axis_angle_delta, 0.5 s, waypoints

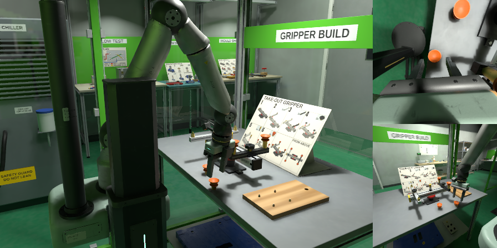R 10 -335 75, 17 4 -98, 27 -96 0, 56. Base. Camera -831 186 518, 87 -42 -26, -44 -90 -1

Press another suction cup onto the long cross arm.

position: 0.9 0.4 -4.5; rotation: 0.05 -0.05 1.00 0.4
base: 0.0 0.0 0.0
